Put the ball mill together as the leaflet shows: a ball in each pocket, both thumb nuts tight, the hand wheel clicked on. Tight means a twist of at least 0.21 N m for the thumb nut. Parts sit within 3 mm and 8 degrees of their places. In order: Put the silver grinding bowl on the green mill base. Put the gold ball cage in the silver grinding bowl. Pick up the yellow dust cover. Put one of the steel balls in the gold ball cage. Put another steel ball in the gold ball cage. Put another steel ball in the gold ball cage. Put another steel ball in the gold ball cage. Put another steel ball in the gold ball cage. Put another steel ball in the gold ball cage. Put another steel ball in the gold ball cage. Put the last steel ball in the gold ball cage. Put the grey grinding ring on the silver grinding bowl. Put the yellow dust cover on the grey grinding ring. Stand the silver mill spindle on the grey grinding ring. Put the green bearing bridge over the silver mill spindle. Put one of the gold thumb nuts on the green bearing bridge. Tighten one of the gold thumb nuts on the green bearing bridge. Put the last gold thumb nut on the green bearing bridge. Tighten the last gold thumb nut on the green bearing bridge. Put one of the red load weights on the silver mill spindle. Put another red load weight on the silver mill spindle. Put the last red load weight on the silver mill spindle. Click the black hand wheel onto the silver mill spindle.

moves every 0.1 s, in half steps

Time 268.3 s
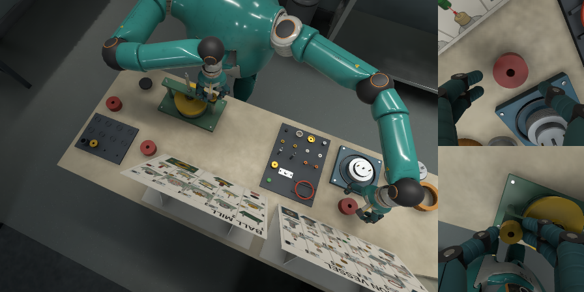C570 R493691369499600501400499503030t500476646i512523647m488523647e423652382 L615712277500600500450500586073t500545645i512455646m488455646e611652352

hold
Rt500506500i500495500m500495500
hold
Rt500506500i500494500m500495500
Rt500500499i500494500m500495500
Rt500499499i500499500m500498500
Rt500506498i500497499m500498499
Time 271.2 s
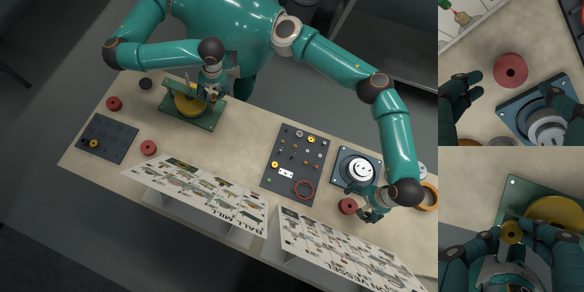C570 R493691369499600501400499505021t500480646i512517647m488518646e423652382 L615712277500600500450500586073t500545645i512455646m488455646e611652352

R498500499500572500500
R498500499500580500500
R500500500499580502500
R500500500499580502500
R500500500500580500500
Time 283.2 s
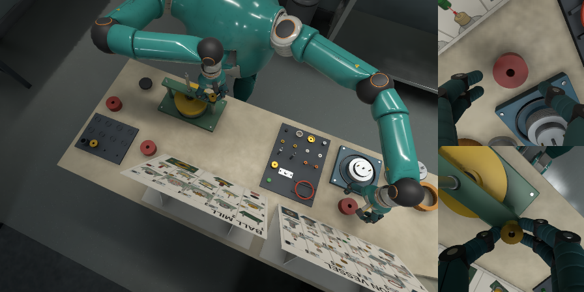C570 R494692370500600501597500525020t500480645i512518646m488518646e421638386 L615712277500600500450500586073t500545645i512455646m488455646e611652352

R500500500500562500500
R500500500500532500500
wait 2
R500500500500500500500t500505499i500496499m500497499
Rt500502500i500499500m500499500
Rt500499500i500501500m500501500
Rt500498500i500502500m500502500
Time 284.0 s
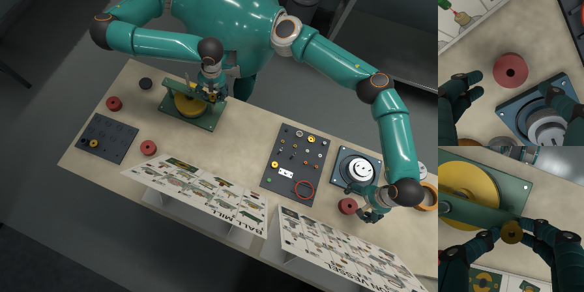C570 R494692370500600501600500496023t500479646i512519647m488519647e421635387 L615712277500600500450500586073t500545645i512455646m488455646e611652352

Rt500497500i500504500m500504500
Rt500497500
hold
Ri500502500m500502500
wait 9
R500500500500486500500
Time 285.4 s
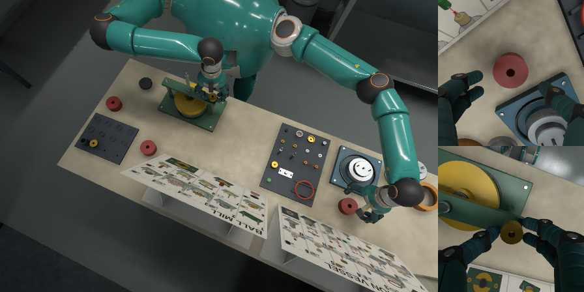C570 R494692370500600501600500496030t500476646i512523647m488523647e421636387 L615712277500600500450500586073t500545645i512455646m488455646e611652352

R500500500500462500500
R500500500500444500500
R502500501501438498500
R502500501501438498500
R501500498500438500500
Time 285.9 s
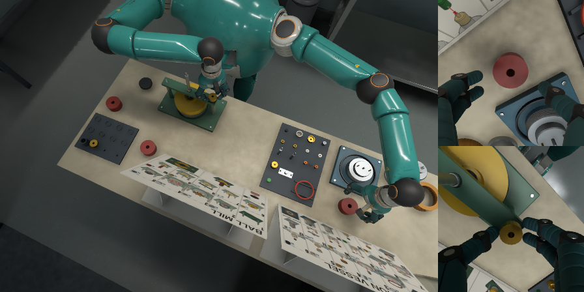C570 R494692370500600501591499542030t500476646i512523647m488523647e421639386 L615712277500600500450500586073t500545645i512455646m488455646e611652352

R501500498500438500500
R500500500500438500500
R500500500500438500500
R500500500500438500500
R500500500501438498500
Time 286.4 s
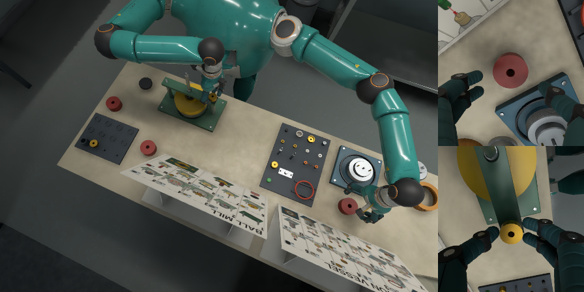C570 R494692370500600501557499582030t500476646i512523647m488523647e422643385 L615712277500600500450500586073t500545645i512455646m488455646e611652352

R500500500501438498500
R500500500500438500500
R500502500500438500500
R500500500500438500500
R500500500500438500500
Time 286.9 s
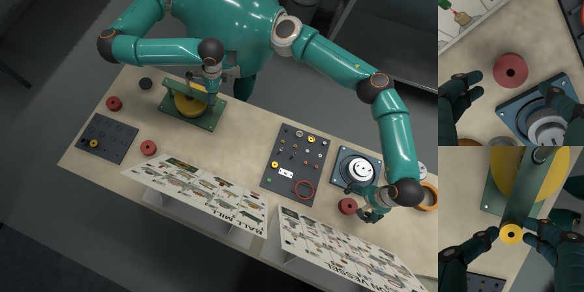C570 R493692370500600501497499600030t500476646i512523647m488523647e422646384 L615712277500600500450500586073t500545645i512455646m488455646e611652352

R500500500500438500500
R500500500501438498500
R500500500501438498500
R500500500500438500500
R502500501500438500500
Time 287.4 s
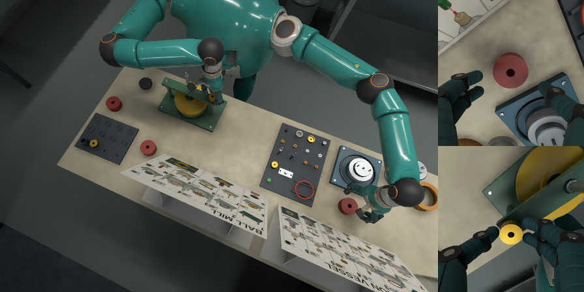C570 R493692370500600502448499585030t500476646i512523647m488523647e423649383 L615712277500600500450500586073t500545645i512455646m488455646e611652352

R500500500500438500500
R500500500500438500500
R500500500501438498500
R500500500501438498500
R498500499500438500500
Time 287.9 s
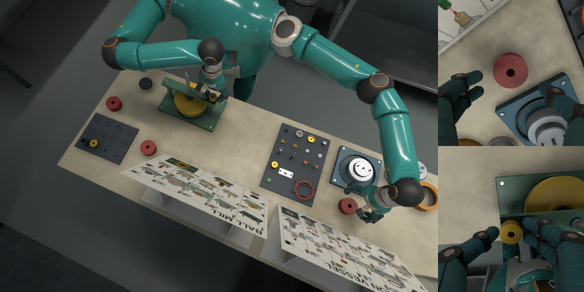C570 R493692369500600502409499542030t500476646i512523647m488523647e423652382 L615712277500600500450500586073t500545645i512455646m488455646e611652352

R500500500500438500500
R500500500500452500500
R500500500500476500500
hold
hold
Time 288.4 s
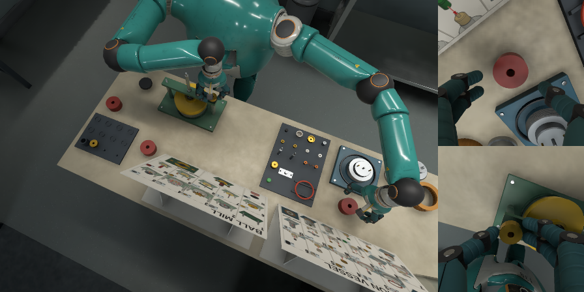C570 R493692369499600501400499504030t500476646i512523647m488523647e424654382 L615712277500600500450500586073t500545645i512455646m488455646e611652352

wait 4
Rt500506500i500495500m500495500
hold
Rt500506500i500495500m500495500
Rt500500499i500495500m500495500
Ri500495500m500495500
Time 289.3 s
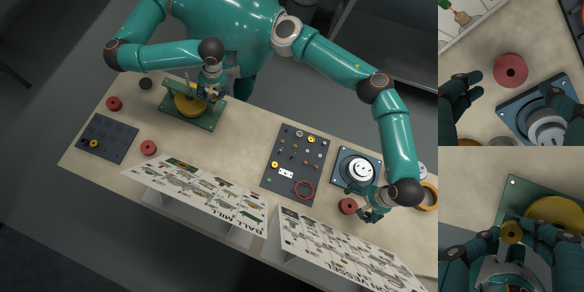C570 R493692369499600501400499504023t500479646i512519647m488519647e424654382 L615712277500600500450500586073t500545645i512455646m488455646e611652352

Rt500505498i500498499m500498499
Rt500509497i500497498m500497498
Rt500511497i500496498m500496498
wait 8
R500500500
hold
hold
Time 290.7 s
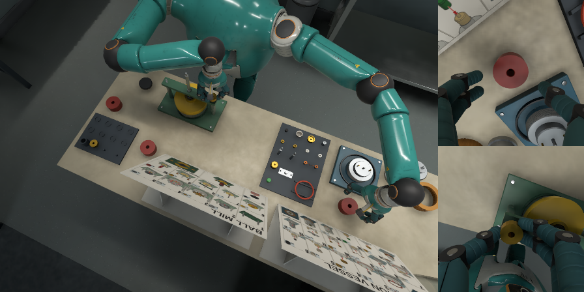C570 R493692369499600501400499504020t500480645i512517646m488518646e424654382 L615712277500600500450500586073t500545645i512455646m488455646e611652352

hold
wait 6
R500500500500518500500
R500500500500550500500
R498500499500572500500
R498500499500578500500
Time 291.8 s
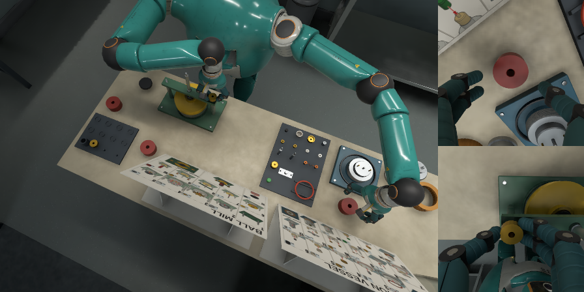C570 R493692369500600502409499541020t500480645i512517646m488518646e423652382 L615712277500600500450500586073t500545645i512455646m488455646e611652352

R500500500499580502500
R500500500499580502500
R498500499500580500500
R498500499500580500500
R500500500499580502500
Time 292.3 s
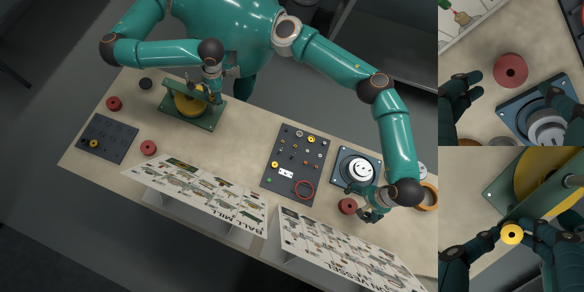C570 R493692370500600502461498592020t500480645i512518646m488518646e422649383 L615712277500600500450500586073t500545645i512455646m488455646e611652352

R500500500499580502500
R498500499500580500500
R497500501500580500500
R499500502499582502500
R500500500499582502500
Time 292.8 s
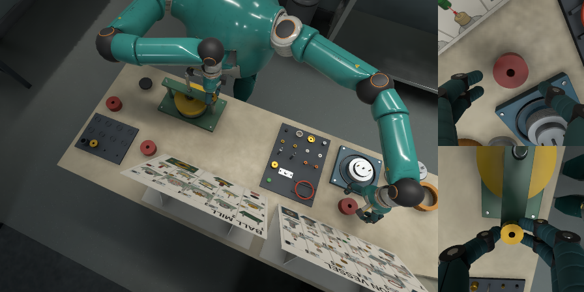C570 R493692370499600501535499594020t500480645i512518647m488518646e422645384 L615712277500600500450500586073t500545645i512455646m488455646e611652352

R500500500500580500500
R499500502500580500500
R500500500499580502500
R500500500499580502500
R500500500500582500500
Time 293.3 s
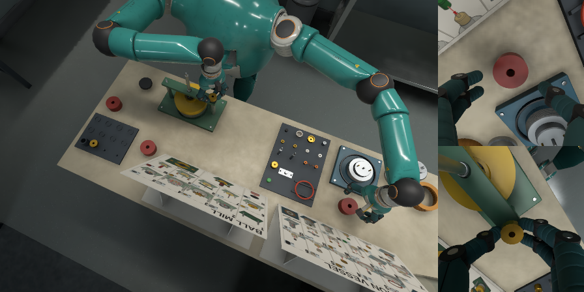C570 R494692370500600501589500545020t500481645i512518647m488518646e421640386 L615712277500600500450500586073t500545645i512455646m488455646e611652352

R500500500500580500500
R500500500499580502500
R500500500499558502500
R500500500500528500500
hold
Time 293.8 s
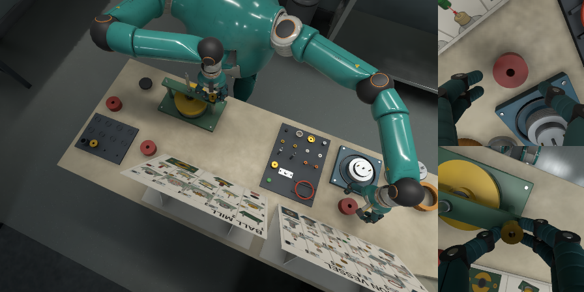C570 R494692370500600501600500497020t500481645i512518647m488518646e421636387 L615712277500600500450500586073t500545645i512455646m488455646e611652352

hold
R500500500500500500500t500506499i500496499m500496499
Rt500502500i500499500m500499500
Rt500499500i500501500m500501500
Rt500498500i500502500m500502500
Rt500497500i500503500m500503500
Rt500497500i500504500m500504500
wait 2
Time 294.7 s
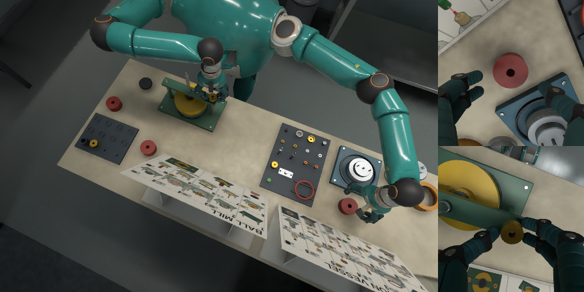C570 R494692370500600501600500497029t500476646i512523647m488523647e421636387 L615712277500600500450500586073t500545645i512455646m488455646e611652352

hold
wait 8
R500500500500486500500
R500500500500462500500
R500500500500444500500
R501500498500438500500
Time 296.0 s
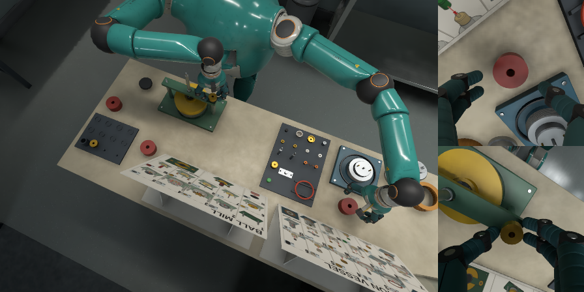C570 R494692370500600501598500521030t500476646i512523647m488523647e421638386 L615712277500600500450500586073t500545645i512455646m488455646e611652352

R501500498500438500500
R502500501501438498500
R500500500501438498500
R500500500500438500500
R500500500500438500500
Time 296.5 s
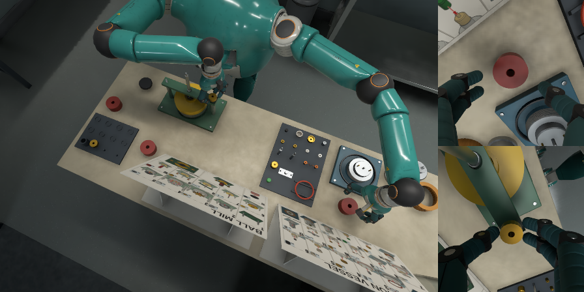C570 R494692370500600501570499571030t500476646i512523647m488523647e421642385 L615712277500600500450500586073t500545645i512455646m488455646e611652352

R500500500500438500500
R500500500500438500500
R500500500500438500500
R500502500501438498500
R500500500501438498500
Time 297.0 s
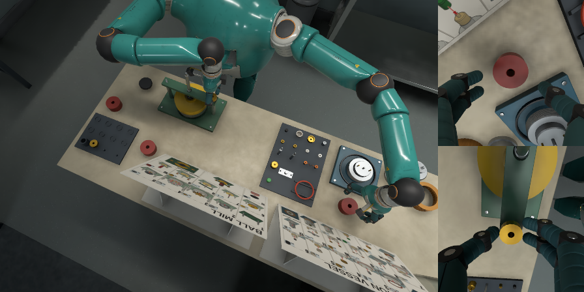C570 R493692370500600501525499597030t500476646i512523647m488523647e422646384 L615712277500600500450500586073t500545645i512455646m488455646e611652352

R500500500500438500500
R500500500500438500500
R502500501500438500500
R500500500500438500500
R500500500500438500500
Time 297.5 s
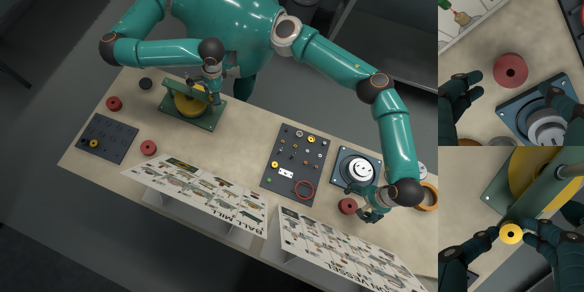C570 R493692370499600501462498592030t500476646i512523647m488523647e422649383 L615712277500600500450500586073t500545645i512455646m488455646e611652352

R500500500501438498500
R500500500501440498500
R500500500500440500500
R500500500500438500500
R500500500500436500500
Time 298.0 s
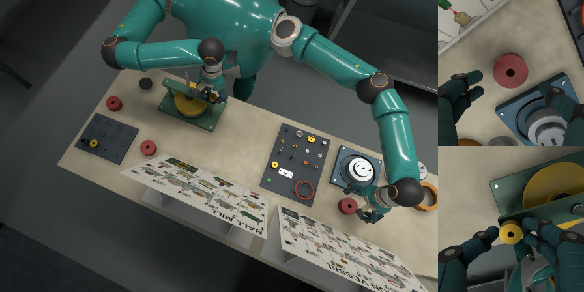C570 R493692369499600501418499557030t500476646i512523647m488523647e423652382 L615712277500600500450500586073t500545645i512455646m488455646e611652352

R500500500501436498500
R502500501501438498500
R500500500500440500500
R501500498500452500500
R500500500500476500500
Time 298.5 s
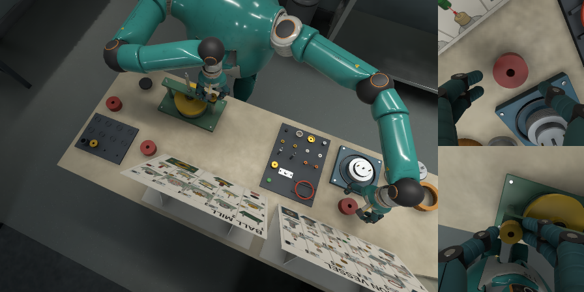C570 R493692369499600501400499506030t500476646i512523647m488523647e424654382 L615712277500600500450500586073t500545645i512455646m488455646e611652352

R500500500
hold
hold
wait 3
Rt500506500i500495500m500495500
hold
